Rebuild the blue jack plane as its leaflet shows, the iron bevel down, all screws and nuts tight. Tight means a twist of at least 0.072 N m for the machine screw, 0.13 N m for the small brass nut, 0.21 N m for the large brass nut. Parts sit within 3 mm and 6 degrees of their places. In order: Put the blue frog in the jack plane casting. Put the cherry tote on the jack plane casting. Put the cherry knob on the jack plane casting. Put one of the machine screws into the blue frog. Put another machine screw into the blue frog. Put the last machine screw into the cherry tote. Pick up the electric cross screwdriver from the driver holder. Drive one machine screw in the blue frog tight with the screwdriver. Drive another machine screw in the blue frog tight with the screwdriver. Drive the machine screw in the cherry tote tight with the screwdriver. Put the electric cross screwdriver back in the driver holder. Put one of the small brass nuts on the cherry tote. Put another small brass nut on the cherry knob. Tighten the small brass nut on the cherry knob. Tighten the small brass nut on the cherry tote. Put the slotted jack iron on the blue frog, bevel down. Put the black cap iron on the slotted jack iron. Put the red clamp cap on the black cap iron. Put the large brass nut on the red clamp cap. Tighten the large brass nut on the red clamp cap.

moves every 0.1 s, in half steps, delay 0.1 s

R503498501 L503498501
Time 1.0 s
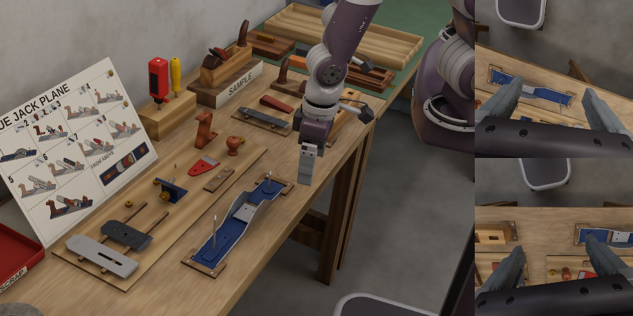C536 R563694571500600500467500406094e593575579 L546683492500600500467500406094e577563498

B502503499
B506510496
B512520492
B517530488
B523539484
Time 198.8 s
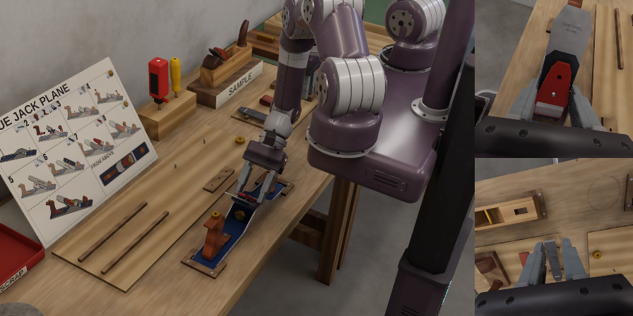C536 R556708610500600500450500414028e562582605 L518733525465570437411496545049e541625548

L495520507
L494522506
L494524506
hold
hold
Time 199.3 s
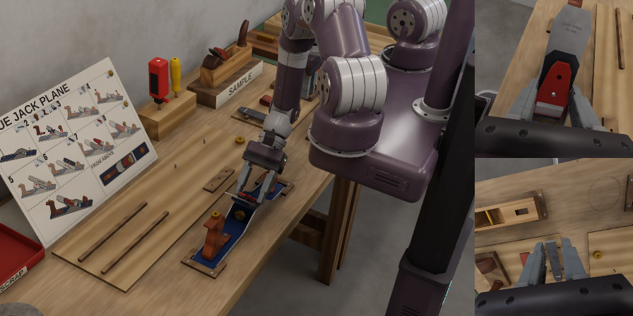C536 R556708610500600500450500414028e561582605 L518733525466570437410497544049e540625548

L495522507510504501500
L498518508512504500500
L500514512513502499500
L503510514514502497500
L506506519514502497500
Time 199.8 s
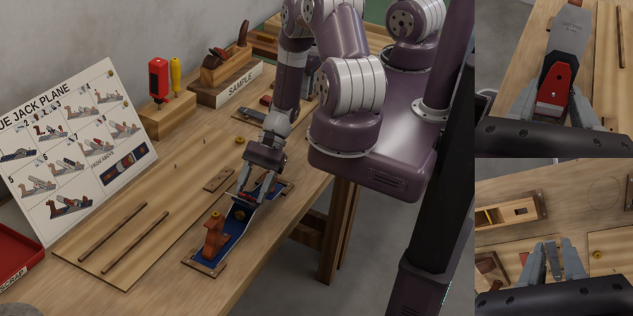C536 R556708610500600500450500414028e561582605 L518733525467572439411497545049e540624547

L508502523514502497500
L509498525514500497500
L509498525
L509500520
hold
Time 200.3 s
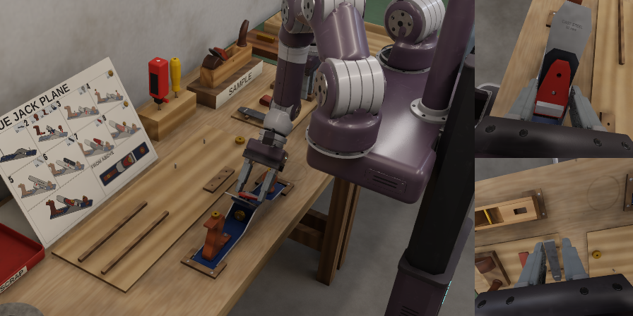C536 R556708610500600500450500414028e562582605 L518732526467575443411496545050e541621547

hold
hold
L506504515503500498500
L506502515500500500500
L506502515498500504500
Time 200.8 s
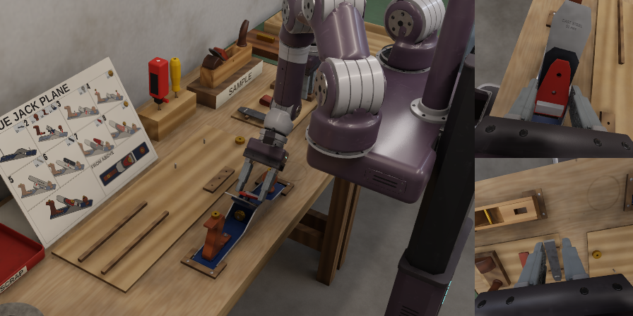C536 R556708610500600500450500414028e562582605 L518732527467574442411496545050e541621547

L506502515496502505500
L506502515496502505500
L505502513498502504500
L504504511
L504506511
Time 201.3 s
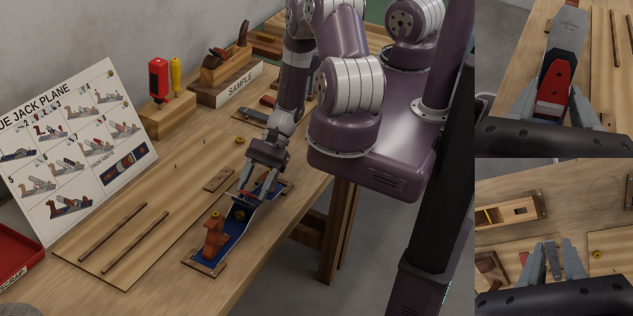C536 R556708610500600500450500414028e562582605 L518732527462568437412495547050e543625549

hold
hold
L505504513
L508502514505500497500
L508500514507500496500
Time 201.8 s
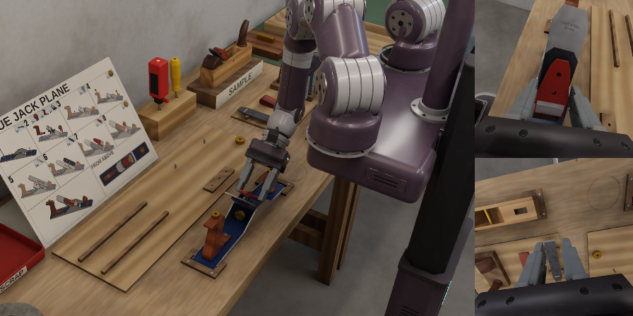C536 R556708610500600500450500414028e562582605 L518732527462568437412495547050e544626549

L507500512509500492500
L507502512509500492500
L506502510
L505504509
L504506507
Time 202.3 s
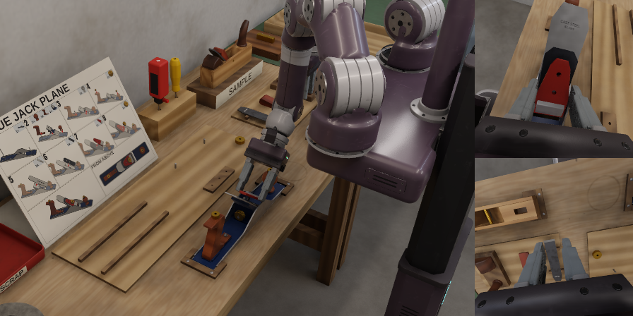C536 R556708610500600500450500414028e562582605 L518732527465571439412496547050e543624548

L501506506
L501508506
hold
hold
hold
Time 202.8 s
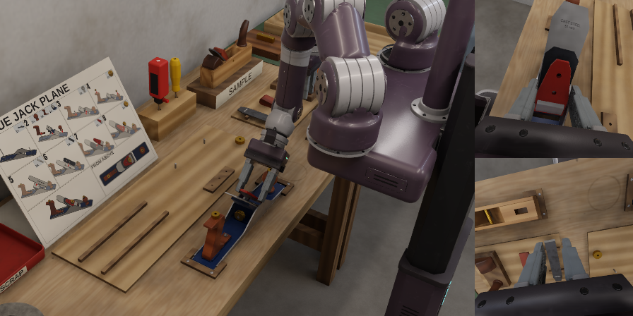C536 R556708610500600500450500414028e562582605 L518732527465571439412496547050e542624548

L504506507509502495500
L504506507512502493500
L505506509514500492500
L504508511515498494500
L504508511515500494500
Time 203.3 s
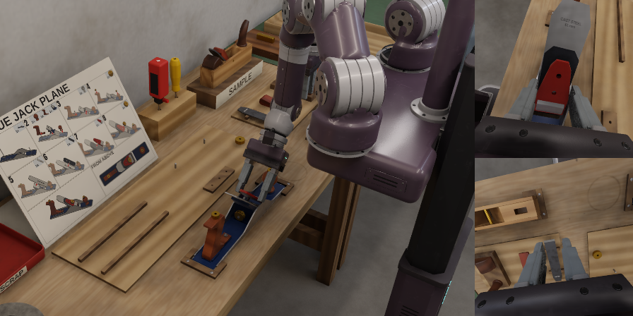C536 R556708610500600500450500414028e561582605 L518733527467575443412497547050e541622547

L505506513512500493500
L507506512509500495500
hold
hold
L506502515
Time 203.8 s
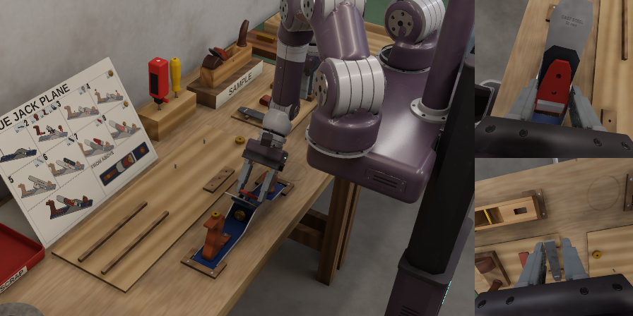C536 R556708610500600500450500414028e561582605 L518733527469578446412497547050e540620546

L508496518
L510488529508500498500
L508482539509502495500
L489484545514504492500
L467490555520506486500
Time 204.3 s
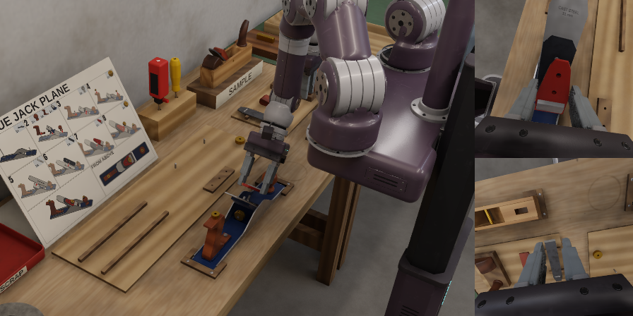C536 R556708611500600500450500414028e562582605 L519730533471582450412498548050e541617546

L445502568528508480500
L430512579534512474500
L421518588538514474500
L419518592539514476500
L423518587538512478500
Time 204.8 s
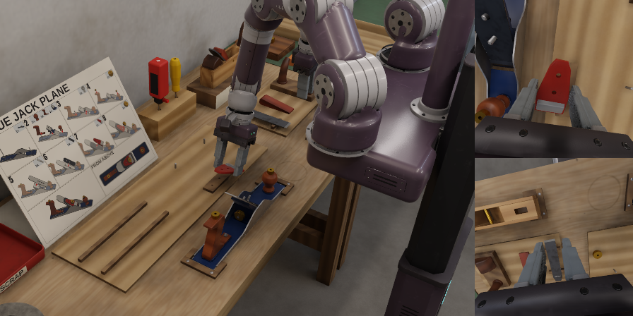C536 R556708611500600500450500414028e562582605 L502733554487597477417502556050e525613543

L432518578535512480500
L448524557529510486500
L468530537520506491500
L487532517511502496500
L498526505
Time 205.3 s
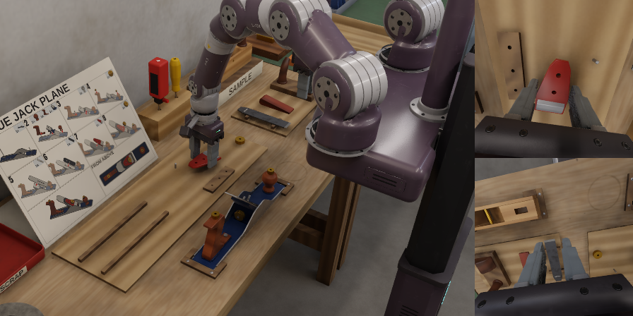C536 R556708611500600500450500414028e562582605 L488740571501600501422500563050e510622541

L503518501
L503510501
L502504499
hold
hold
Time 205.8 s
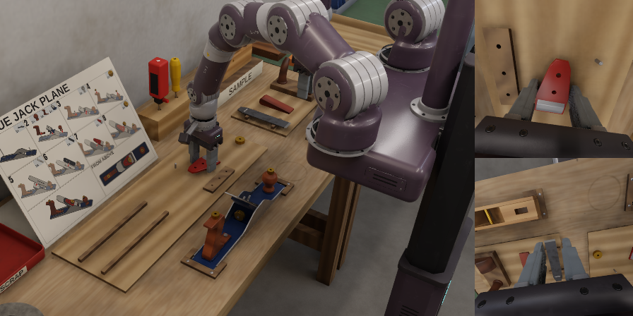C536 R556708611500600500450500414028e562582605 L488744571501600503422499563050e510627541

L501502497497500502500
L501504497493500504500
L501504497
hold
hold
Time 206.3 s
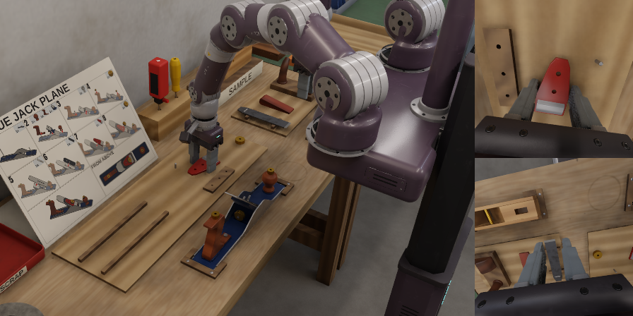C536 R556708611500600500450500414028e562582605 L488745571500600500422500563050e510628542

L501502497500500500514
L501502497500500500512
hold
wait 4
L502500495
L499498494500502500500
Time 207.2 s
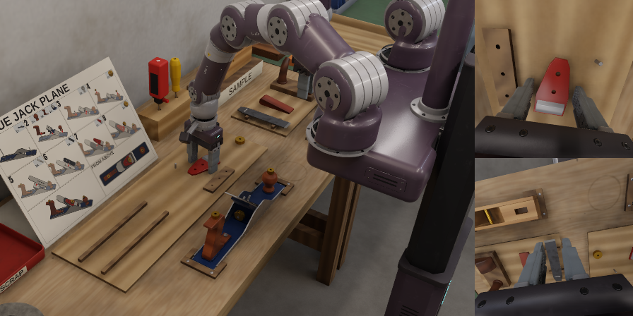C536 R556708611500600500450500414028e562582605 L488745571500600500422500563061e510628542

L497498490500504500500
L495500491
L496500493500502500500
hold
hold
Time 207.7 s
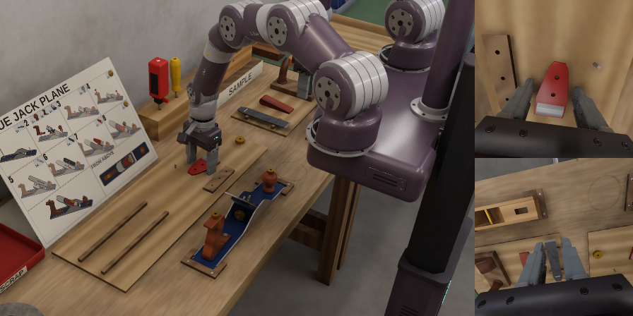C536 R556708611500600500450500414028e562582605 L487745570500600500424500564061e510628541

hold
L500500496500500500460
L500500496500500500460
L501502497501500502460
L501502497501500502490
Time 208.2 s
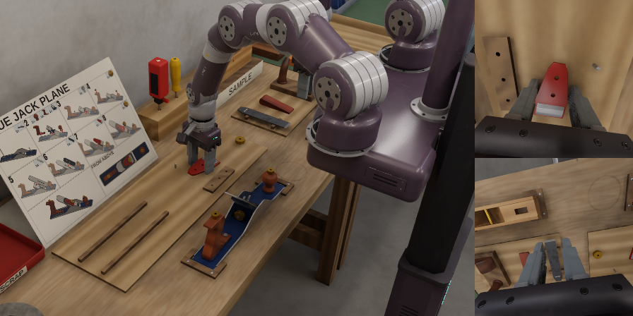C536 R556708611500600500450500414028e562582605 L487745570500600500424500565049e509628541

L501502497498500501490
L501502497498500501490
L502496499
L502486499
L508474491498498504500
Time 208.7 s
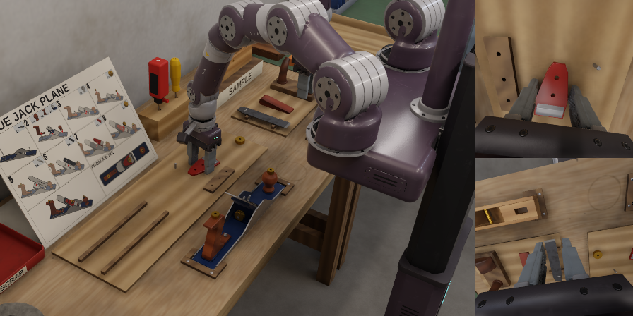C536 R556709611500600500450500414028e562582605 L487744570500600499424500565049e510628541

L521462476490496506500
L539460455479494512500
L558462432467492519500
L572468413458490524500
L578472403454490528500
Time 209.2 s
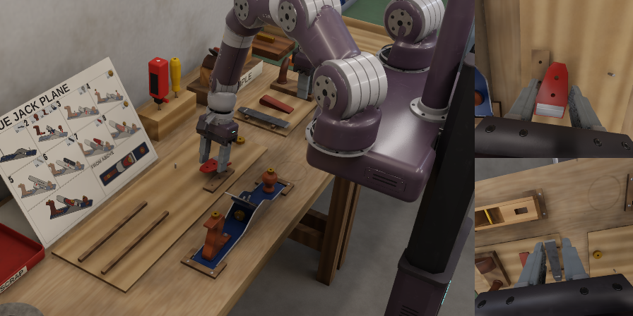C536 R556708611500600500450500414028e562582605 L497736558489598481420502560049e517617543

L579472400455490530500
L580472402456488532500
L570476409459490530500
L555486423467492523500
L534496439477494516500
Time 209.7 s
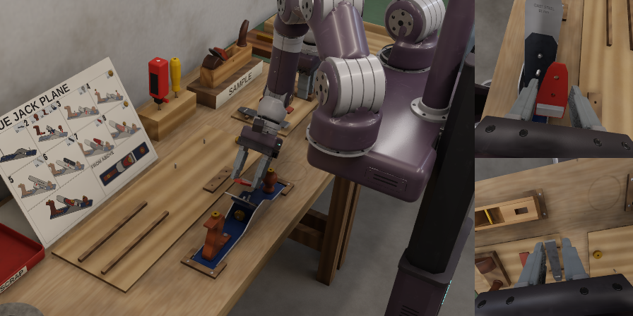C536 R556708611500600500450500414028e562582605 L516729534467577445415500552049e538617548

L514506460
L502508478495498503500
hold
hold
hold
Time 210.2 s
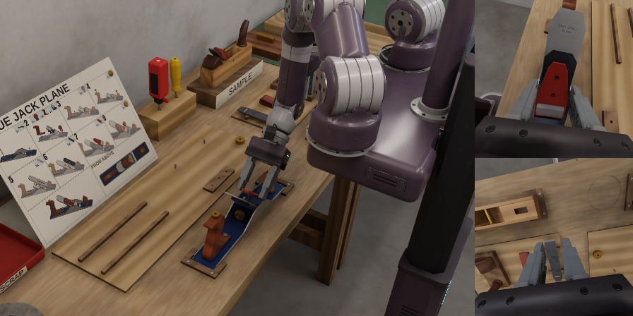C536 R556708611500600500450500414028e561582605 L519730527465570438413500550049e542622549

hold
L498498497501502497500
L495498496
L496500493501502497500
L496502493
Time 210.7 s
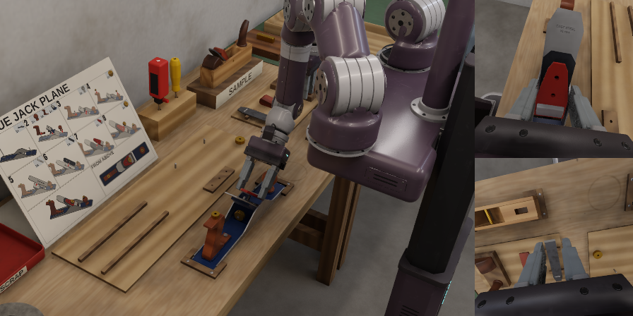C536 R556708611500600500450500414028e562582605 L518730526465571439414501550049e542622549

L498504492
L498504492
L499502494
hold
hold
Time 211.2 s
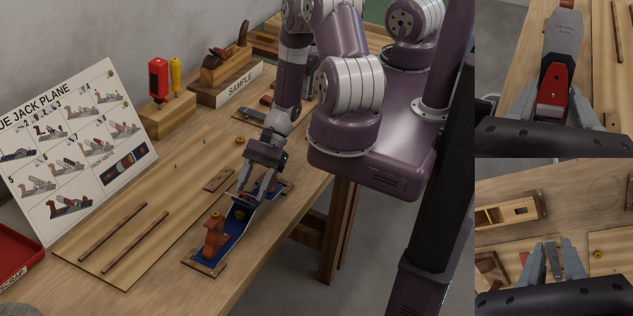C536 R556708611500600500450500414028e562582605 L517732525465571439414501551049e541622549

L499500494
L497504490
L497504490
L498502492
hold
L499500494
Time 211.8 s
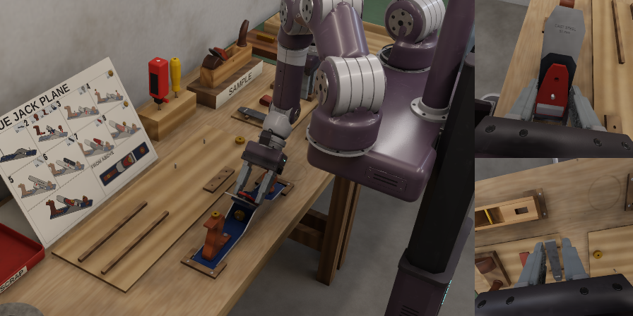C536 R556708611500600500450500414028e562582605 L517733524465571439414501551049e540623548

hold
hold
L499500494501498502500
L500500496502496503500
L500498496500496504500
hold
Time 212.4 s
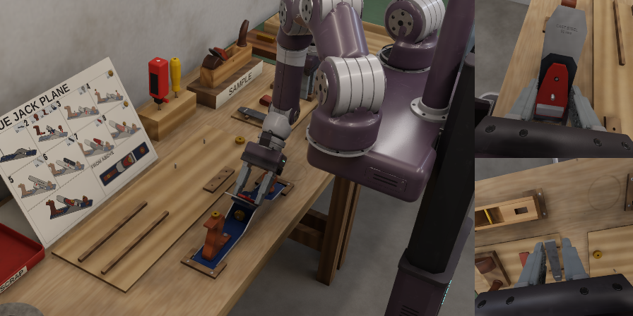C536 R556708611500600500450500414028e561582605 L517733524465572439413500549049e540623548

L501498497500502500500
L500498496498504497500
L500498496497504495500
L500498496498504497500
hold
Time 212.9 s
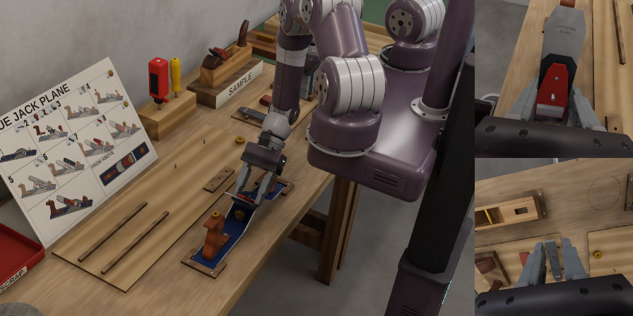C536 R556708611500600500450500414028e562582605 L517733524466572439414502551049e540623548

L501498497499498503500
hold
hold
L498498497500500500515
L498498497500500500509
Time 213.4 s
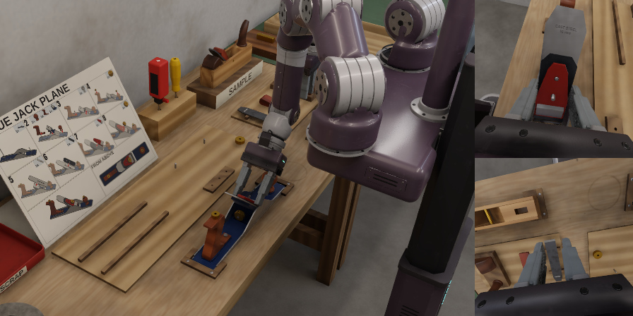C536 R556708611500600500450500414028e562582605 L517733524465571439414501551049e540624548

L501498497
hold
hold
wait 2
L504494502
L506486510503500501500
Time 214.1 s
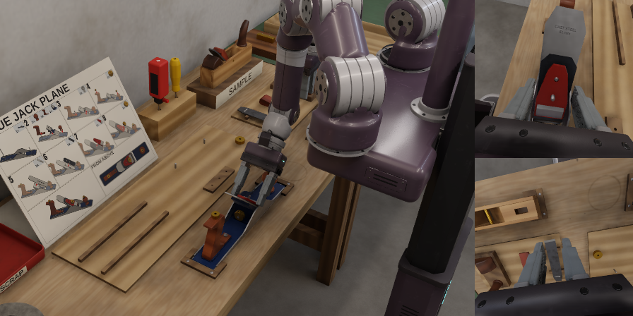C536 R556708611500600500450500414028e562582605 L517733524465571439414501551058e540624548

L510476522504496500500
L513468532507488501500
L512464549517472502500
L508462562526456501500
L503464574532440500500
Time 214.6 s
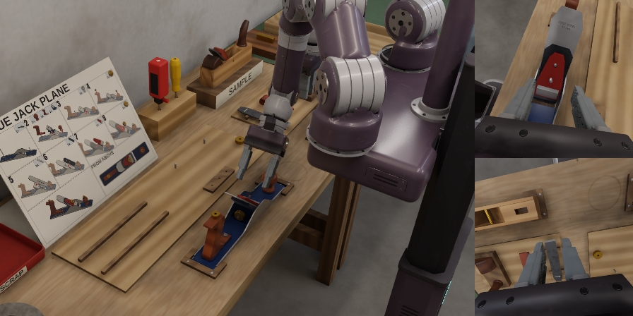C536 R556708611500600500450500414028e562582605 L519725534473577442407496537058e541616549

L499468583536426498500
L499474591531418498500
L498482593527416499500
L494490595525416507500
L491498597522418515500
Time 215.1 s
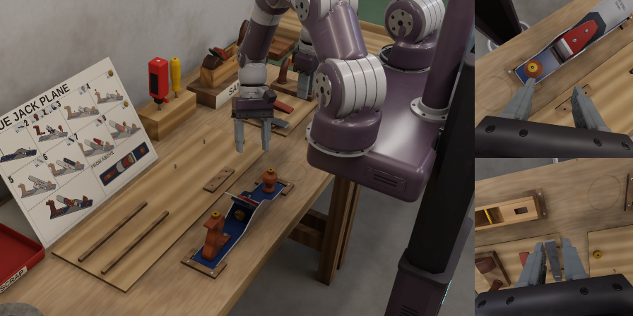C536 R556708611500600500450500414028e562582605 L519719558508591460406494467058e530608546

L488506601520420523500
L487516602520420530500
L486534600521420529500
L485548596524422526500
L483558588523428519500
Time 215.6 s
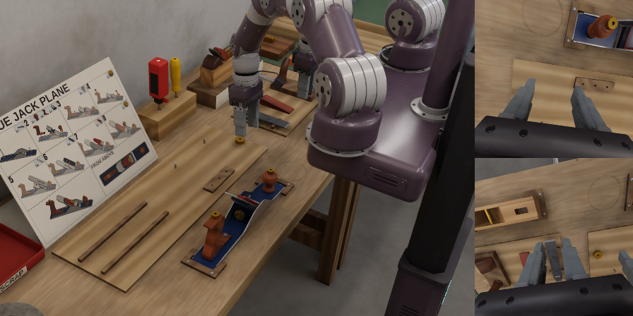C536 R556708611500600500450500414028e562582605 L516724585507598484456489411058e529614550

L486562577522438515500
L489554554518454511500
L494538533513472506500
L497520515509486504500
hold
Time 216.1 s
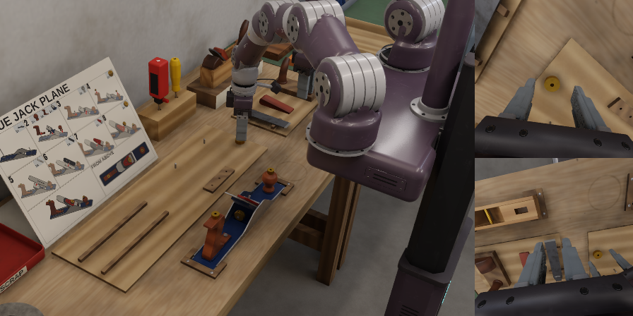C536 R556708611500600500450500414028e562582605 L513737601501600499499499400058e530631553

L501500497
L501500497500500500500
hold
hold
L496512498500500500484
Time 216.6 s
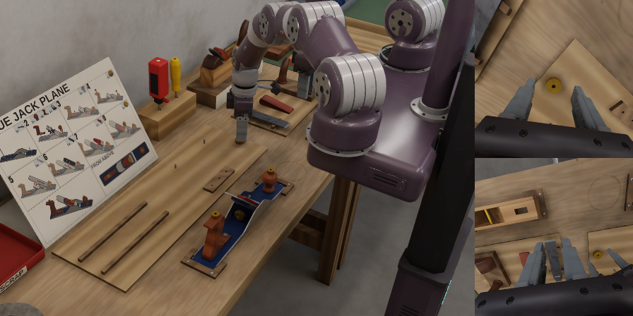C536 R556708611500600500450500414028e562582605 L514738601500600500500500400058e531632553

L495526498
L498530497
L500524496503500501500
L500514496
L501504497
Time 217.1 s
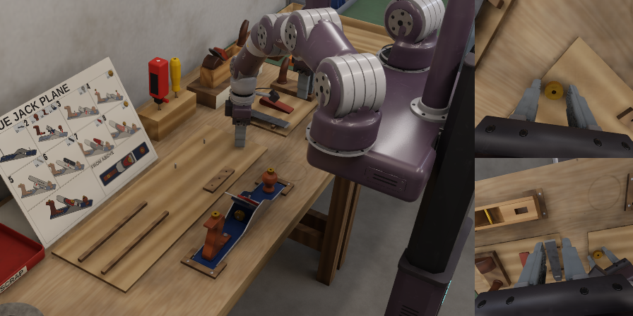C536 R556708611500600500450500414028e562582605 L513744601500600500500500400042e530639553

hold
hold
L501498497500500500482
hold
hold
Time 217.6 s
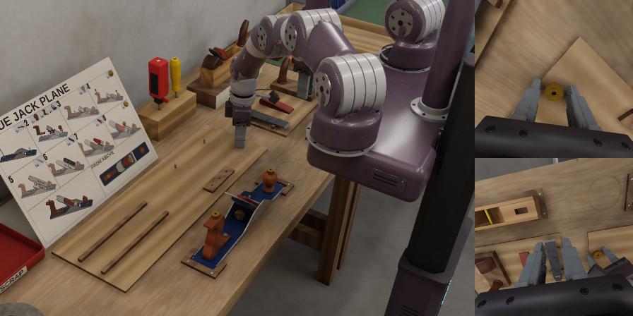C536 R556708611500600500450500414028e562582605 L513744601500600500500500400029e530639553

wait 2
L501498497500500500496
L501496497
L501486497
L501474493498498501500
L504466475493494504500
L506462450487490510500
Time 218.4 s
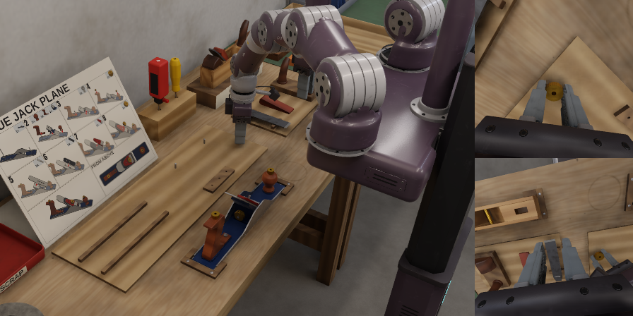C536 R556709611500600500450500414028e562582605 L513741600499600499501499400027e530636553

L510466416478482515500
L515472388470474520500
L518476370464472525500
L517478364464470530500
L518478361466470533500
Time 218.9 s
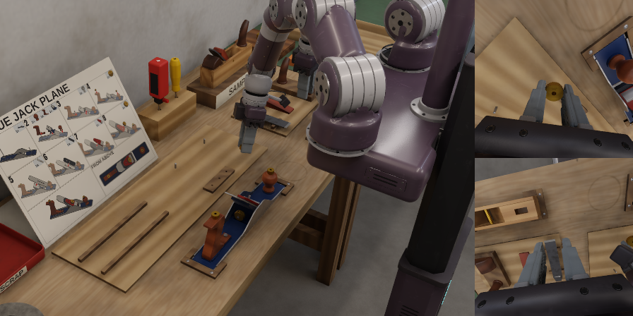C536 R556708611500600500450500414028e562582605 L516734574485596475523479405027e535622552

L519476363466472533500
L520474365467474535500e533500488
L518478370470474536500e531508489
L511488390476480530500e520516491
L503500413482486522500
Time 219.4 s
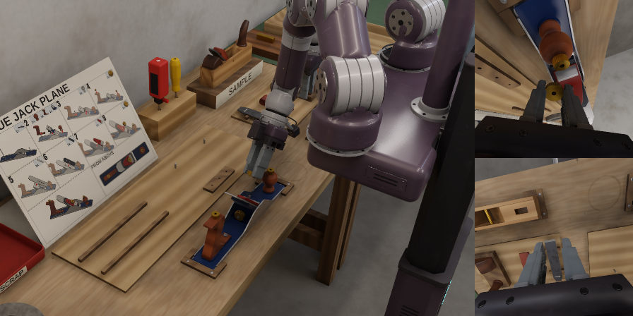C536 R556708611500600500450500414028e561582605 L520728539468577445554467422027e543618548

L497510442491492512500
L495512466496498505500
L497508483
hold
hold
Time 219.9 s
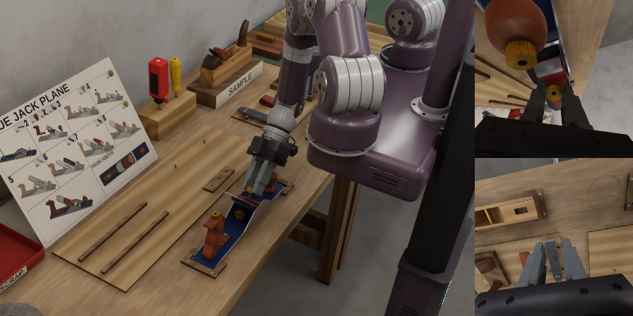C536 R556708611500600500450500414028e561582605 L519730528465571439560466427027e543623547

hold
L500500496
L497502495
L496504493
L498504492
L500504491
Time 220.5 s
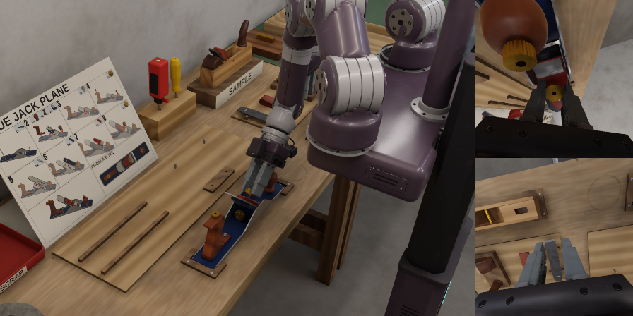C536 R556708611500600500450500414028e561582605 L519731528465571439560467427027e543623547

L500504491
L498504492
L499504494
L499502494
hold
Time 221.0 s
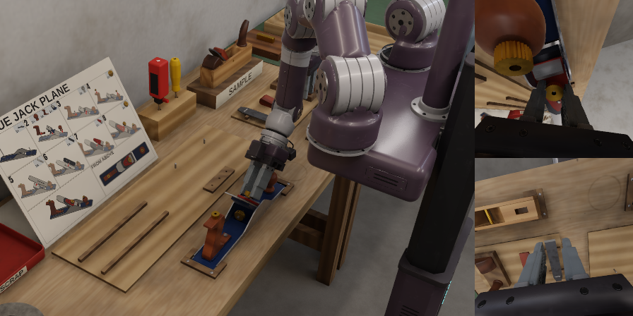C536 R556708611500600500450500414028e561582605 L518732527465571439560467427027e542624547

hold
L499502494485530474500
L499502494470562448500
L500502496464572437500
L500502496463574436500
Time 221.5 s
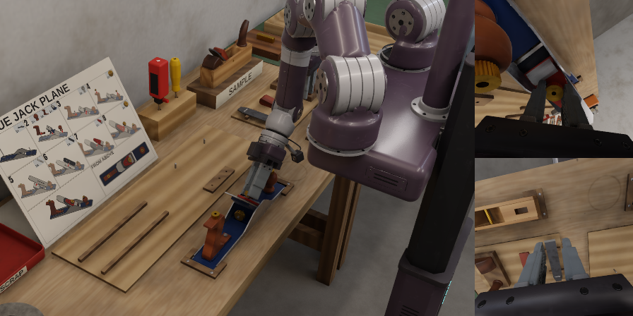C536 R556708611500600500450500414028e561582605 L518732527464571439526445421026e542624547

L500500496463574436500
L500500496463574436500
L502500495463574436500
L502500495463574436500
L501500493463574436500
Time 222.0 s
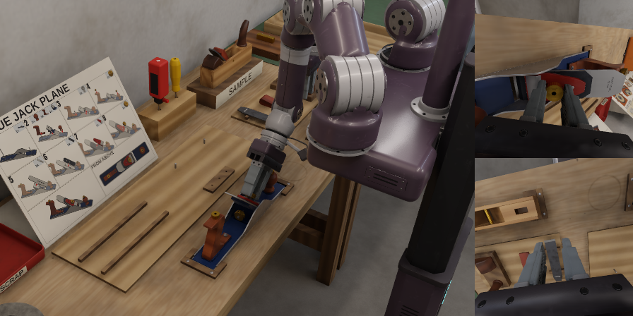C536 R556708611500600500450500414028e561582605 L518733527464571439441432456026e542624550

L501500493463574436500
L501500493462574437500
L499500494462574437500
L499500494463574436500
L499500494464574437500
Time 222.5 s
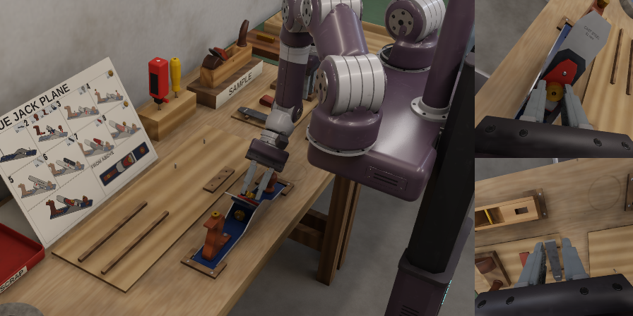C536 R556708611500600500450500414028e561582605 L518733527465571439407480531026e541623552

L499500494464574437500
L499500494462574437500
L499500494462574437500
L499500494464574437500
L500500496464574437500
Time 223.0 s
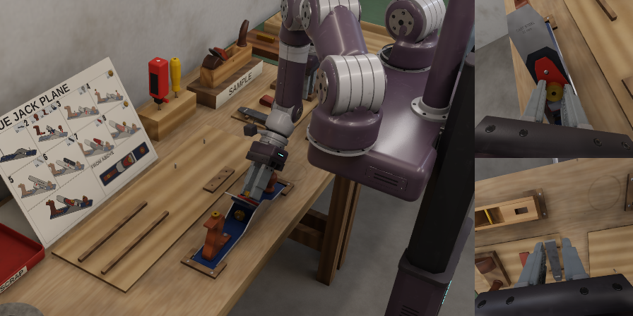C536 R556708611500600500450500414028e561582605 L518733527465571439456545577026e541623554

L498500497463574436500
L498500497463574436500
L498500497464574437500
L498500497464574437500
L498500497464574437500
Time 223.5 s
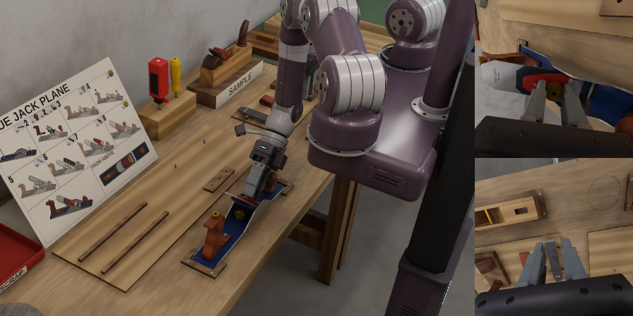C536 R556708611500600500450500414028e561582605 L518733526465571439543570556026e540623555

L498500497464574437500
L498500497463574436500
L498500497463574436500
L500500496466568441500
L500500496479544463500
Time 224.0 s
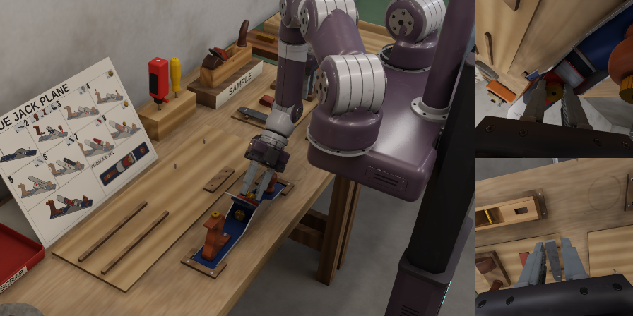C536 R556708611500600500450500414028e561582605 L518733526465570439593534486026e540623557

hold
hold
hold
L500500496500500500514
L500500496500500500507
hold
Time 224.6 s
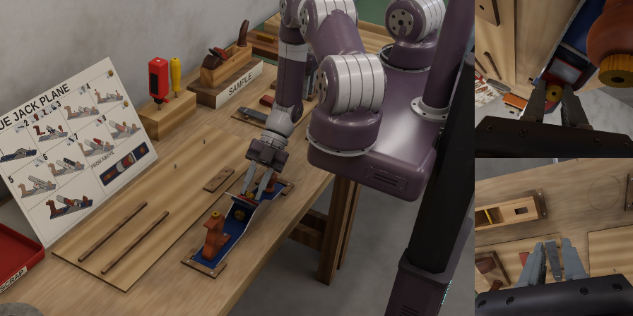C536 R556708611500600500450500414028e561582605 L518733526464571439593523472026e540623557

hold
L502498499511482515500
L502498499525452541500
L501498497534432559500
L499500498537426564500
